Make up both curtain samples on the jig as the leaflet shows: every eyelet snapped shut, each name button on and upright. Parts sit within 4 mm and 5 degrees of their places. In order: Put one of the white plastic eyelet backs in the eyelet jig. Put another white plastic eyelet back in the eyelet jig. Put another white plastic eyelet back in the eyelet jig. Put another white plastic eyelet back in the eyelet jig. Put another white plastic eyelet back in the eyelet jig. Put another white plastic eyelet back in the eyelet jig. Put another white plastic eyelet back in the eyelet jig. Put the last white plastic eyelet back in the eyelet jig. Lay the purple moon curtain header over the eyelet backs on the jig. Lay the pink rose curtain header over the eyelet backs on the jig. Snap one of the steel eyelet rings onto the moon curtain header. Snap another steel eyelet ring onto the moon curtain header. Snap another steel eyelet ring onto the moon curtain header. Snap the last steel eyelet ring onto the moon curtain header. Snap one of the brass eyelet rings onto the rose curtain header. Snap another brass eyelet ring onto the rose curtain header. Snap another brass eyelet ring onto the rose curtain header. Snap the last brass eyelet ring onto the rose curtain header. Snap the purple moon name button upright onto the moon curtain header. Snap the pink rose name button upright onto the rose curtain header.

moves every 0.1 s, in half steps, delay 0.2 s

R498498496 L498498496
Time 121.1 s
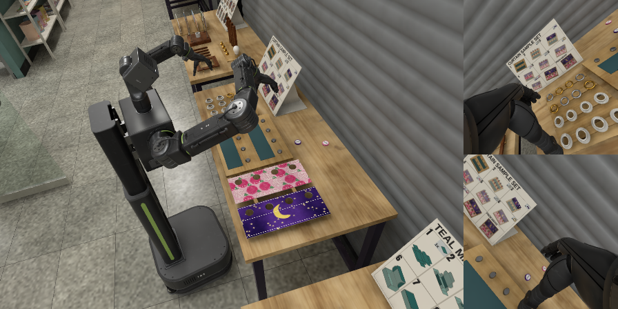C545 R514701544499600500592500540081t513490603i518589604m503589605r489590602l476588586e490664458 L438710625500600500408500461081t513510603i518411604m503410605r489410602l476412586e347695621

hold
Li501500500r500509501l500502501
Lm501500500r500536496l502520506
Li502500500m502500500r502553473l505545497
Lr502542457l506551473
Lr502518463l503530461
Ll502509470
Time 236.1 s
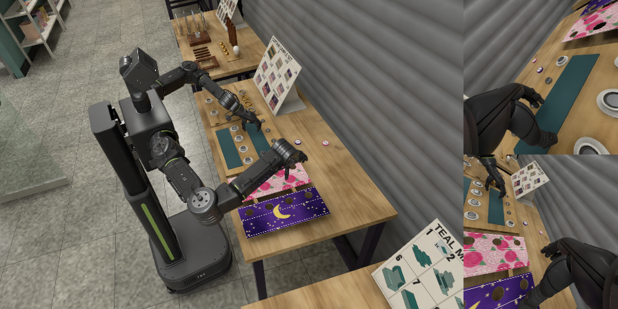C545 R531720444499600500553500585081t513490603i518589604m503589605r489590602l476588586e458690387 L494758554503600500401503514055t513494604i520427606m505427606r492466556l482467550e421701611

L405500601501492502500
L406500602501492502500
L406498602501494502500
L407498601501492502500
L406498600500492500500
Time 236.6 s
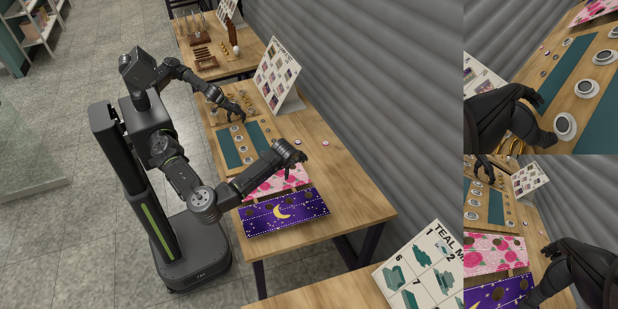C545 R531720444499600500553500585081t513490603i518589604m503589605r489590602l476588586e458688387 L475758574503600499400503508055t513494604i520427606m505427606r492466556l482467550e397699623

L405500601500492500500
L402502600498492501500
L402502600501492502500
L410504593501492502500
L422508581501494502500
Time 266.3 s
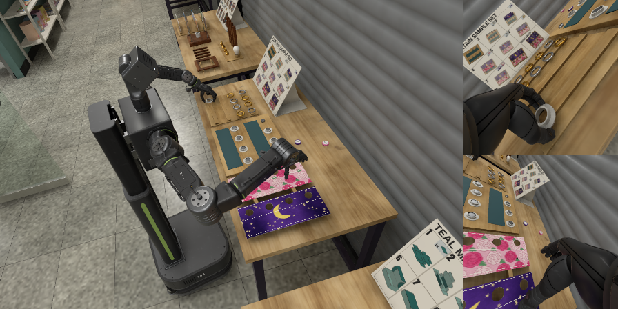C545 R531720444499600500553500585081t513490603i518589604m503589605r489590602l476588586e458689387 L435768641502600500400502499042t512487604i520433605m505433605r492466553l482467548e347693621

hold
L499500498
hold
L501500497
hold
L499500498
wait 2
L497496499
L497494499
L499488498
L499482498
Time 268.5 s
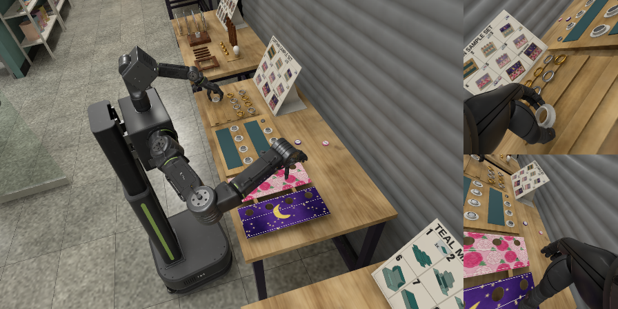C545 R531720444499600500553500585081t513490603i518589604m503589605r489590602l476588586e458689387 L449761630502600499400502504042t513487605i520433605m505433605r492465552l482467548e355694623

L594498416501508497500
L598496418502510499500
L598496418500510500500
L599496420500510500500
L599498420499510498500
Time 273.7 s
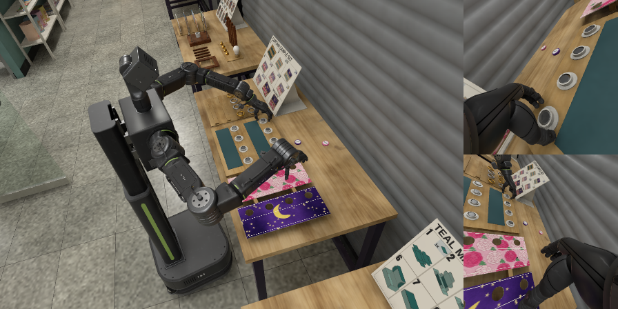C545 R531720444499600500553500585081t513490603i518589604m503589605r489590602l476588586e458689387 L512765579502600499403503524051t512491604i520427605m505428605r492466555l482467550e421703611

Lt501510500
Lt501510500
Lt500500501
Lt500495500
hold
Lt500494500
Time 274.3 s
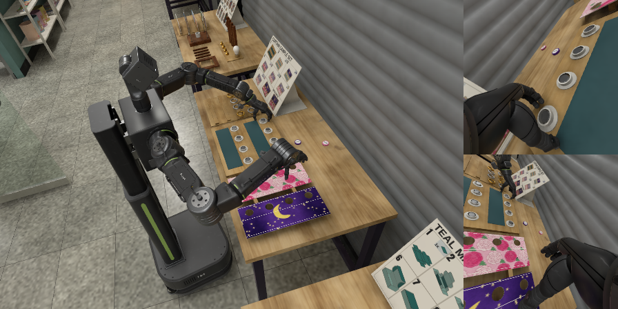C545 R531720444499600500553500585081t513490603i518589604m503589605r489590602l476588586e458689387 L512765579502600499403503524060t513499604i520427605m505428605r492466555l482467550e420703612

hold
L498500501t499496500
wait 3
L497482499t500504500i500495500m500495500
L496462496500498500500t500507500i500493500m500493500
L487440487501488502500t500507500
L475428477502480504500
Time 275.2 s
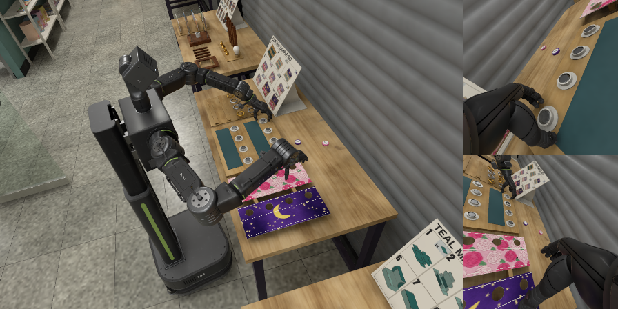C545 R531720444499600500553500585081t513490603i518589604m503589605r489590602l476588586e458689387 L512765579502600499403502524055t512494604i520426605m505426605r492466555l482467550e421703611

L470432475502476504500
L473444477502478504500e496466506
Re503498501 L481466485
Le502486499
hold
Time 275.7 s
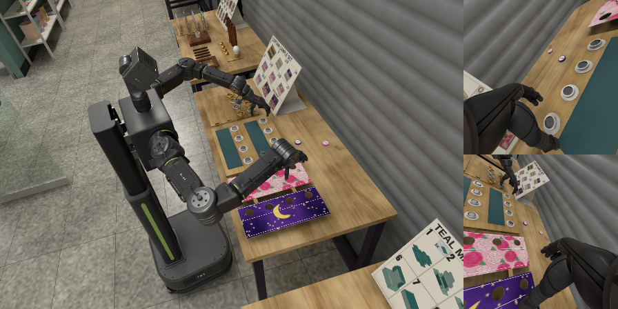C545 R531720444499600500553500585081t513490603i518589604m503589605r489590602l476588586e458690387 L508753575501600500401501513068t512501604i520421605m505421605r492466555l482467550e419697613

L496498500
hold
hold
B500499496
B500494486
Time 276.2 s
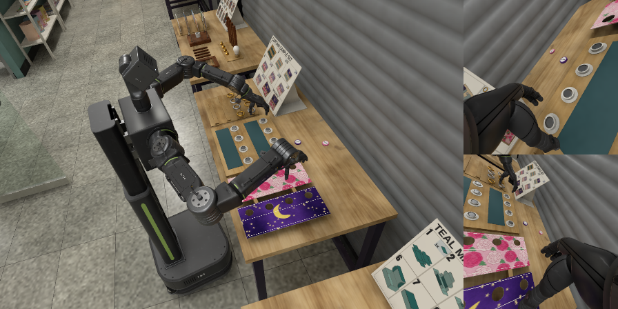C545 R531720444499600500553500585081t513490603i518589604m503589605r489590602l476588586e458689387 L507751574500600500400500510068t512501604i520421605m505421605r492466555l482467550e419695613

B500488470
B500483455
L499498494500498500500 B500478443
B499474434
B499472428
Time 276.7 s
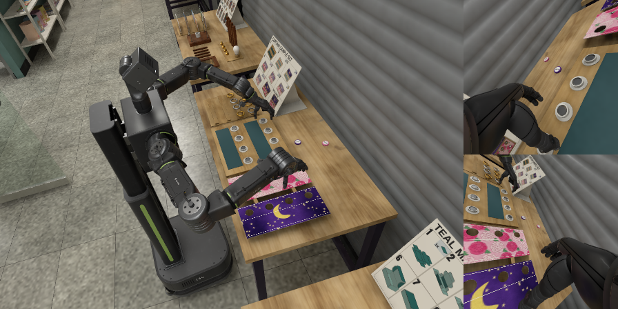C545 R527720425499600500561500579081t513490603i518589604m503589605r489590602l476588586e446689372 L517751556500600500402500520068t512501604i520421605m505421605r492466555l482467550e436695602

B499472427
L496498500 B499473430
B499475437
B499479447
B500485460
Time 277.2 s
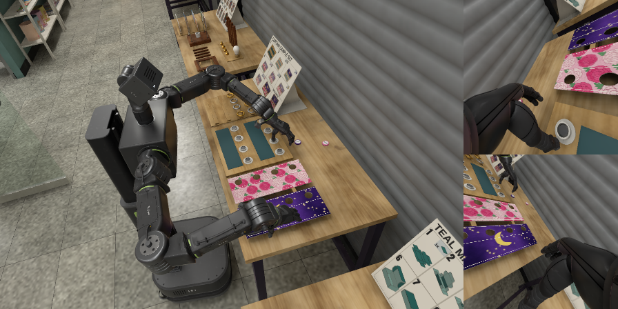C545 R512720380499600501578500563081t513490603i518589604m503589605r489590602l476588586e423689350 L531751510500600500409500541068t512501604i520421605m505421605r492466555l482467550e461695577

B500491475
hold
hold
hold
hold
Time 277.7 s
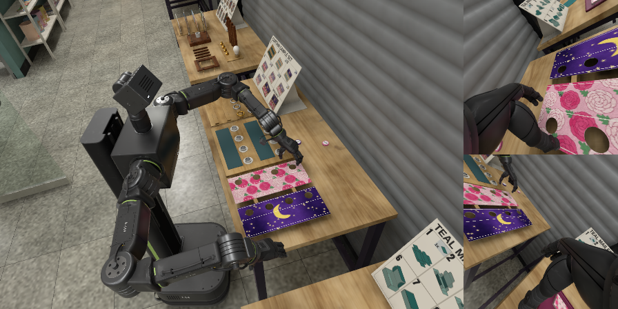C545 R498720358500600501585500553081t513490603i518589604m503589605r489590602l476588586e407689339 L535751485500600500415500552068t512501604i520421605m505421605r492466555l482467550e473695560

hold
L492500488500494500500
L488500479500488500500
L481502462500480500500
L477504449499474498500
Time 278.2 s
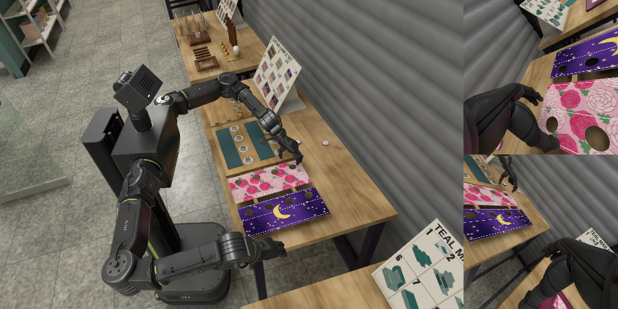C545 R499720358499600501585500553081t513490603i518589604m503589605r489590602l476588586e407689339 L534751485500600500414500552068t512501604i520421605m505421605r492466555l482467550e473695560

L474506433499468498500
L470506421499462498500
L469506415499460498500e534508414
Re503498501 L470504412501458497500
L470504412501458497500e528488395
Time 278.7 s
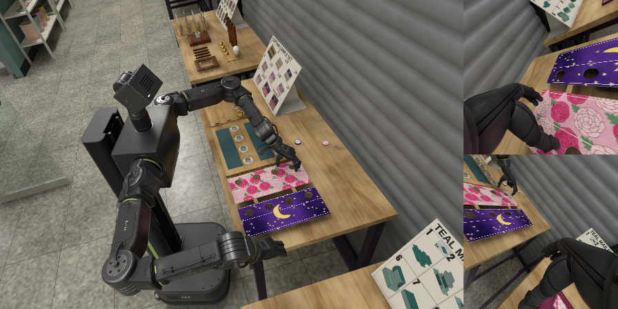C545 R499720358499600500585500553081t513490603i518589604m503589605r489590602l476588586e407689339 L530752474500600499406500535068t512501604i520421605m505421605r492466555l482467550e477697551

Re503494501 L470504412499458498500e525474387
L469506415499458498500e519464381
L470506417499458498500e512460376
R499496503e504502500 L469504415501458497500e503458369
L468506418501460497500e494474371
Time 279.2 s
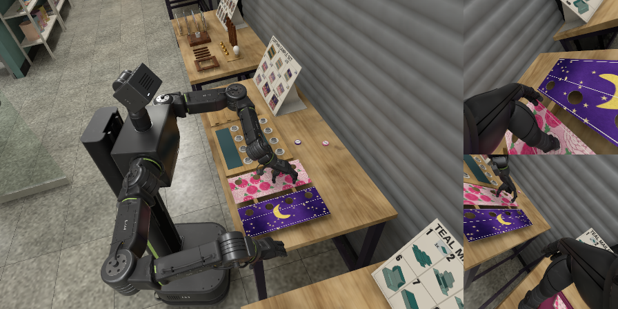C545 R499720358499600500585500553081t513490603i518589604m503589605r489590602l476588586e407688339 L524753456501600499400501506068t512501604i520421605m505421605r492466555l482467550e483694530

Re504504500 L472516429501466497500
L476526447499474498500e487508415
L485536470499484498500
L491536487
L494528496
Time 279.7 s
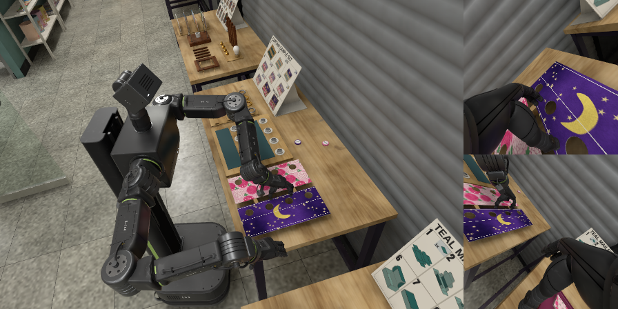C545 R499720358499600500585500553081t513490603i518589604m503589605r489590602l476588586e407688339 L519757439502600500402502478068t512501604i520421605m505421605r492466555l482467550e482690505

hold
hold
hold
hold
L499502503
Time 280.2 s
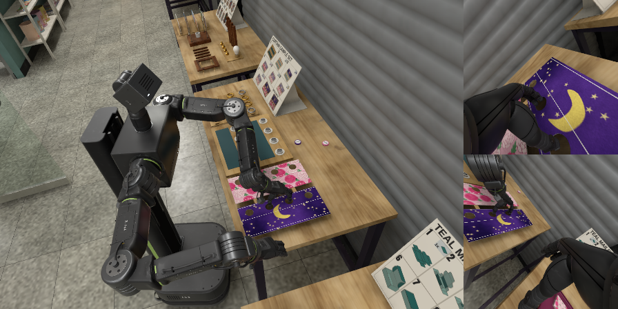C545 R499720358499600500585500553081t513490603i518589604m503589605r489590602l476588586e407688339 L518761438503600500403502476068t512501604i520421605m505421605r492466555l482467550e482692503

L500506504
L500510504e500516500
L497512504
L497510504
L499508503
L499506503
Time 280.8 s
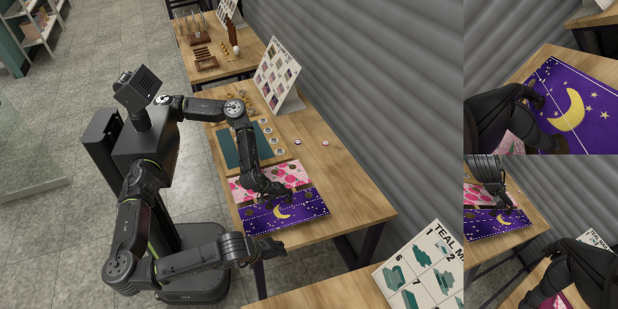C545 R499720358499600500585500553081t513490603i518589604m503589605r489590602l476588586e407689339 L518763438502600500403502477068t512501604i520421605m505421605r492466555l482467550e482694504

hold
hold
L498500501
hold
hold
hold
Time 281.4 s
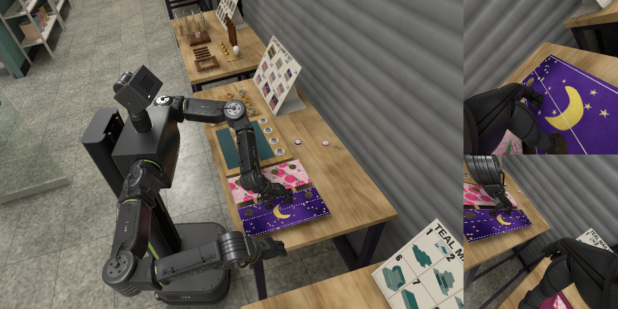C545 R499720358499600500585500553081t513490603i518589604m503589605r489590602l476588586e408689339 L518764438502600500403502477068t512501604i520421605m505421605r492466555l482467550e482695504

Lt500494500i500506500m500505500
hold
Lt500494500i500505500m500505500
Lt500495500i500504500m500505500
Lt500495500m500502500
Lt500490500i499505500m500504499r500500498l500500498
Lt501490500i499505500m500504499
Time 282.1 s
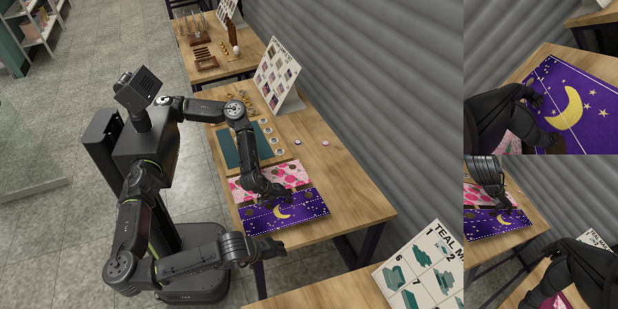C545 R499720358499600500585500553081t513490603i518589604m503589605r489590602l476588586e408689339 L518765438502600500403502477054t513494604i520427605m505427605r492466555l482467550e482695504

Lt500501500i500501500m500501500r500500501l500500501
Lt500502500
Lt500502500l500500501
hold
hold
hold
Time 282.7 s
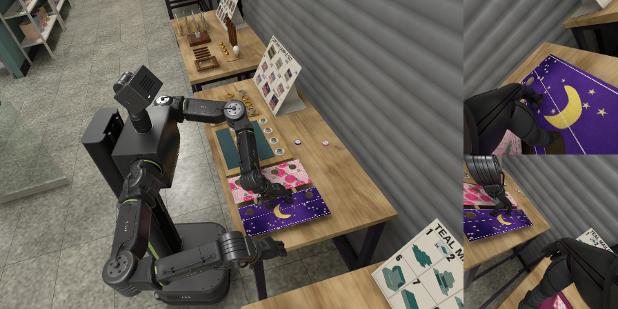C545 R499720358499600500585500553081t513490603i518589604m503589605r489590602l476588586e408689339 L518765438502600500403502477051t512493605i520429605m505429605r492466555l482467550e482695504

hold
L497498504t500499500
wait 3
L496494502
L498492501
L498488501
L496486502t500498500
L496484502
L496482502
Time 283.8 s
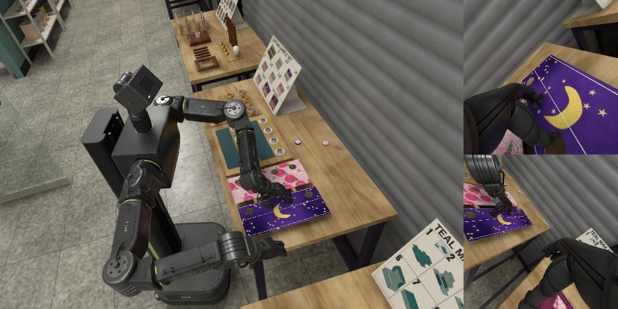C545 R499720358499600500585500553081t513490603i518589604m503589605r489590602l476588586e408689339 L518763438503600500403502477051t512493605i520429605m505429605r492466555l482467550e482694504

L498482501e500486496
L498484501
hold
hold
hold
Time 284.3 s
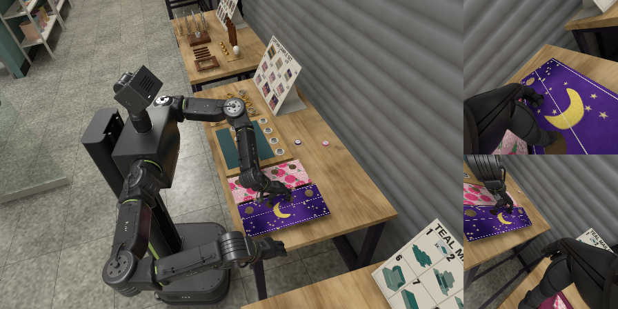C545 R499720358499600500585500553081t513490603i518589604m503589605r489590602l476588586e408690339 L518760438503600500403502476051t512492605i520429605m505429605r492466555l482467550e482692504

Lt501498500
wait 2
Lt500498500
Lt500494500i500503500m500503500r500500499l500500499
Lt500490499i500505500m500505499r500500497l501500498
hold
Lt500491499i499506499m500505499r500500497l501500498
Li499506500l500500498
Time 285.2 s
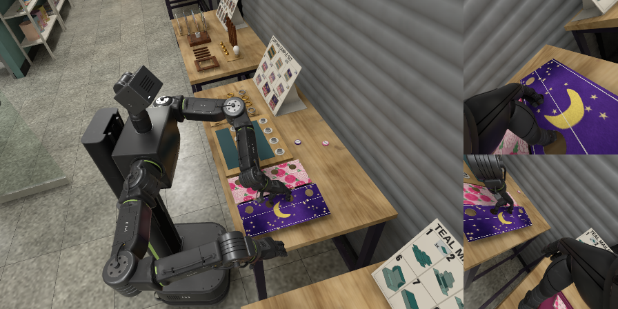C545 R499720358499600500585500553081t513490603i518589604m503589605r489590602l476588586e408690339 L518760438502600500403502477048t513490604i520430605m505430605r492466554l482467549e482692504

Lr500500498l500500498
Lm500504500r500500498l500500498
hold
Lr500500498l500499498
hold
L499494503
L499492503t501491499r500499499l500499499
L499488503
L499488503
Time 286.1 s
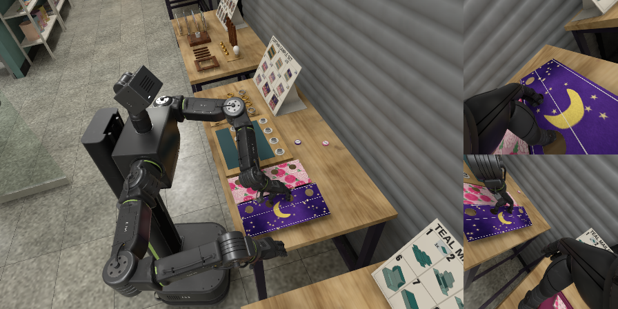C545 R499720358499600500585500553081t513490603i518589604m503589605r489590602l476588586e408690339 L518760438503600500403502477047t513490604i520430605m505432605r492467549l482466544e482692504

L497488504e500488496
L496490502r499499499
hold
hold
hold
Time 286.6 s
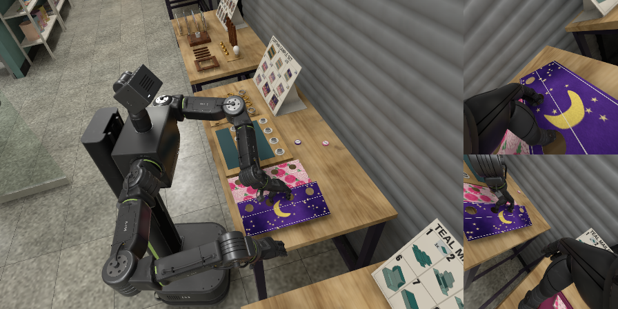C545 R499720358499600501585500553081t513490603i518589604m503589605r489590602l476588586e407688339 L518758438503600500403502477046t513490604i520430605m505432605r492466548l482465543e482690504

hold
L499504503
L499510503
L497518504
L497522504
L499522503e498528496
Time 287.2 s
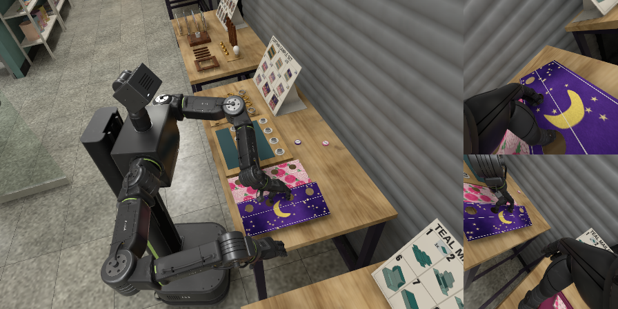C545 R499720358499600500585500553081t513490603i518589604m503589605r489590602l476588586e407688339 L518759438502600500403502477046t513490604i520430605m505432605r491465547l482465543e482690504

Re503500501 L499522503
L497522504
L497522504
L497516504
L497514504t500494500m500502499r500499500
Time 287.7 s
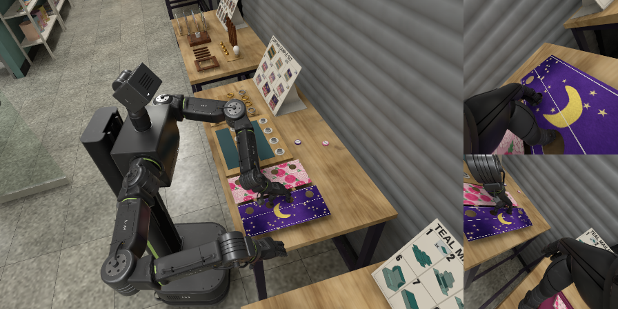C545 R499720358499600500585500553081t513490603i518589604m503589605r489590602l476588586e407688339 L518764439502600500403502477045t513489604i520431605m505432605r491465547l482465543e482695504

L496512502t500495500
L496510502i500503500m500501500r500499501
L496508502t500497500r500500501l500500501
L497506504t500497500i500503499m500502500r500501502l500501502
Lt500499500i500503500r500501502
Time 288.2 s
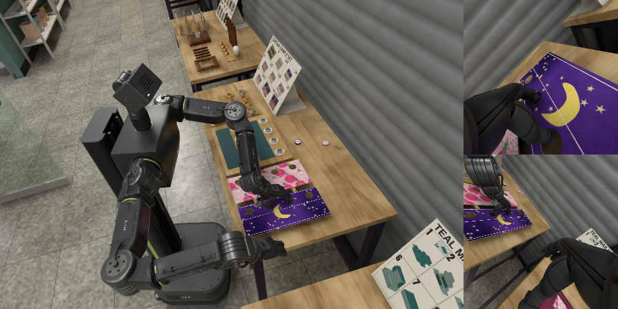C545 R499720358499600500585500553081t513490603i518589604m503589605r489590602l476588586e407688339 L518767439502600500403502477042t513487604i520432605m505433605r491464548l482465543e481697504

Lm500501500r500501503l501501502
Ll501500502
Lr500500502l501500502
Lr500500502l500500502
hold
Lt500496500i500504500m500502500
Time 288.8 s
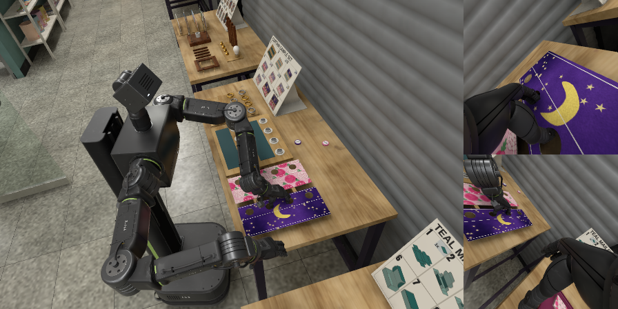C545 R499720358499600500585500553081t513490603i518589604m503589605r489590602l476588586e407688339 L518768439502600500403502477040t513487604i520434605m505435605r492466553l482466548e481698504

Lt500492499i500505499m500504499r500500498l500500499
Lt500492499i500505499l500500498
Lt500491499i499506499m500503499r500500498
L498498501m500502500r500500498l501499498
Lr500500498
Li500507499r500500498l500499498
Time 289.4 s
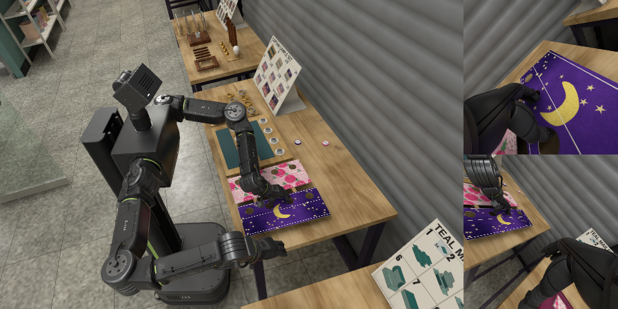C545 R499720358499600500585500553081t513490603i518589604m503589605r489590602l476588586e407688339 L518768439503600500403502476034t512483604i520435605m505439604r492466551l482466546e481698504

hold
Lt501493499r500499498l500500498
L498496501
L496492502
L496486502
L497482504
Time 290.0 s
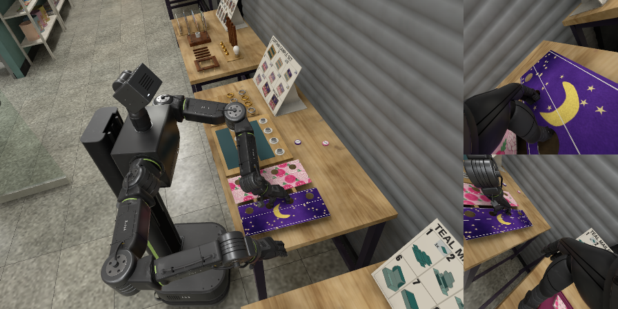C545 R499720358499600500585500553081t513490603i518589604m503589605r489590602l476588586e407688339 L518767439503600500403502477033t512483604i520436605m505439604r492465548l482465543e481698504

L499480503
L499480503e501484497
L499480503
L499480503t502494500i499506500m500501500r500499499l500499500
L498482501
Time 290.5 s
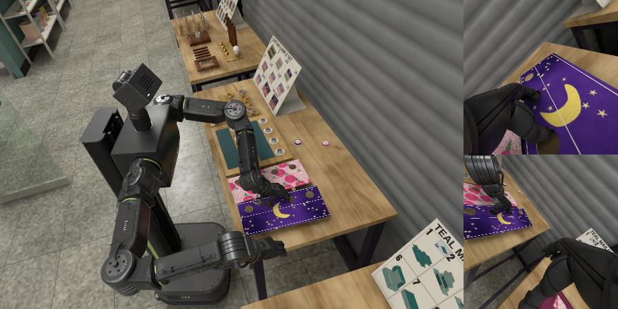C545 R499720358499600500585500553081t513490603i518589604m503589605r489590602l476588586e407688339 L518764439502600500403502477033t512483604i520436605m505439604r492465547l482465543e482696504

L498486501
hold
L499494503
hold
hold
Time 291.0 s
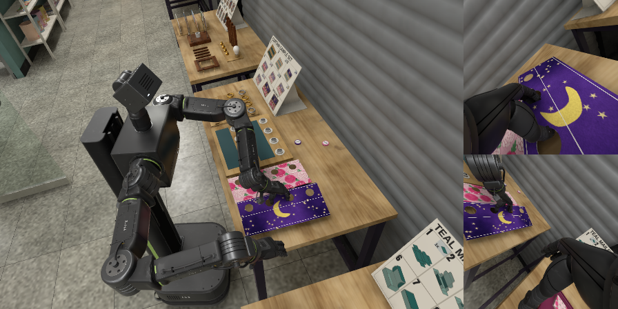C545 R499720358499600500585500553081t513490603i518589604m503589605r489590602l476588586e407688339 L518762439502600500403502477034t513484604i520435605m505440604r492464547l482465543e482694504

hold
L498494501e499490494
L498490501
L496482502
L496478502e498480496
Re502494499 L496474502
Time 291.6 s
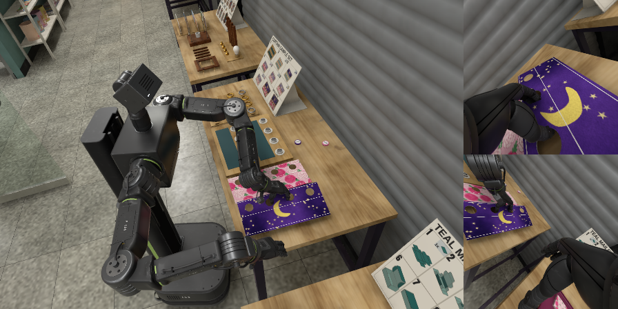C545 R499720358499600500585500553081t513490603i518589604m503589605r489590602l476588586e407689339 L518761439503600500403503476034t513484605i520435605m505440604r492464547l482465543e482692504

L496474502e498478496
Re503504501 L496476502
L499476503
L499478503
L499484503
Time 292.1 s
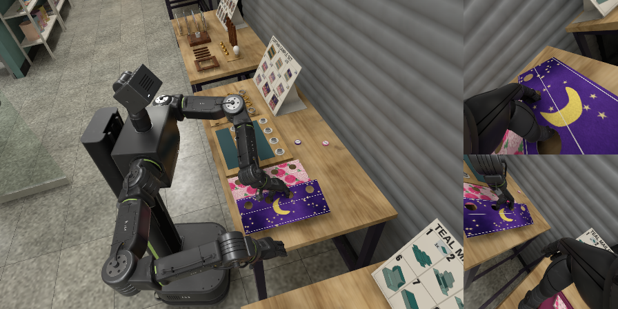C545 R499720358499600501585500553081t513490603i518589604m503589605r489590602l476588586e407688339 L518756439503600500403503477034t513484605i520435605m505440604r492464547l482465543e482687504

hold
hold
hold
hold
L497498513500504500500
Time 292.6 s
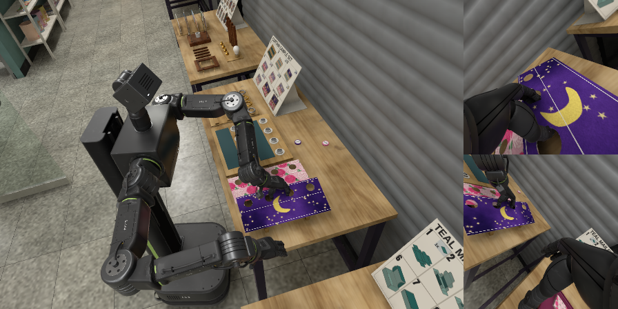C545 R499720358499600500585500553081t513490603i518589604m503589605r489590602l476588586e407688339 L518754439502600500403502477034t513484605i520435605m505440604r492464547l482465543e482686504

L501498524500510500500e506506530
L505498542500518500500
L507500555500524500500
L509498567500530500500
L509498576500534500500
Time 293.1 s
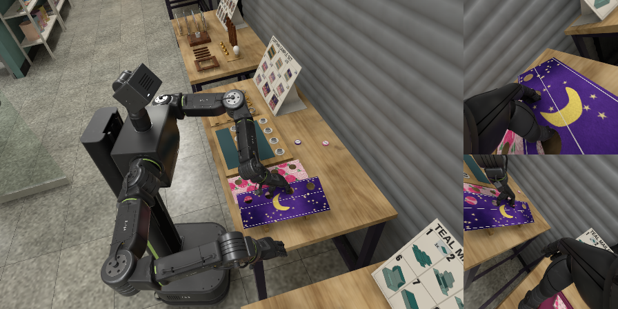C545 R499720358499600501585500553081t513490603i518589604m503589605r489590602l476588586e407688339 L518754442502600500402502483034t513484605i520435605m505440604r492464547l482465543e482686508

L508496581498536501500
L509496582498538501500
L509498582500538500500
L509498582500538500500
L510498584500536500500
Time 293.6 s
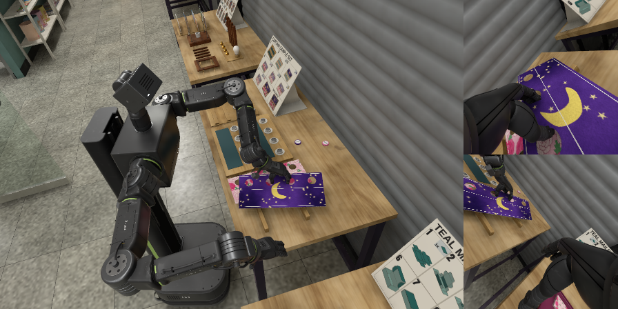C545 R499720359499600501585500553081t513490603i518589604m503589605r489590602l476588586e407688339 L521753457502600499400503507033t513484605i520435605m505440604r492464547l482465543e483684528

L510498584500536500500
L510498584500538500500e468488589
L510498584500538500500
L510496584498538501500
L508496588498536501500
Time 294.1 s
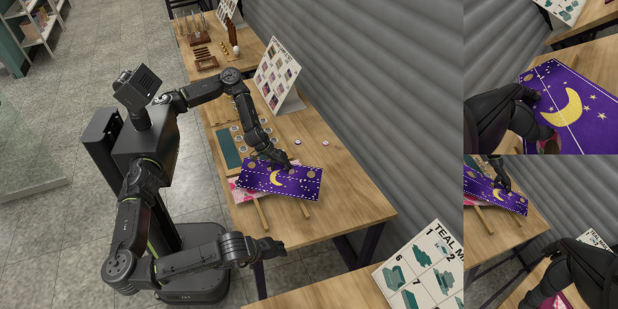C545 R499720359499600501585500553081t513490603i518589604m503589605r489590602l476588586e407688339 L523753474503600499406503533033t513484605i520435605m505440604r492464547l482465543e478683548

L505496591500536500500
L499498594500536500500e455482567
L496502596500536500500
L493502595500536500500e450500562
L491504596500534500500
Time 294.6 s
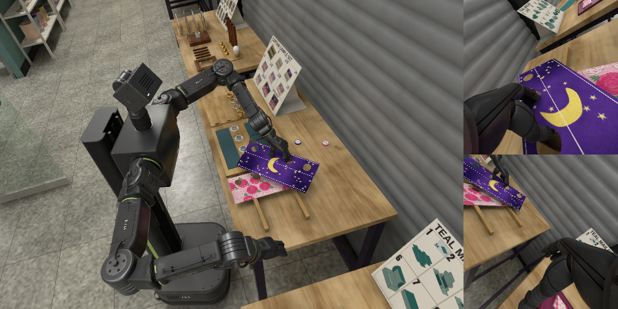C545 R499720359499600501585500553081t513490603i518589604m503589605r489590602l476588586e407688339 L525753494502600498419502558033t513484605i520435605m505440604r492464547l482465543e468679566

L490506597500534500500e445534565
L490506597500534500500
L490508597500534500500
L490508597500534500500
L489508595500534500500
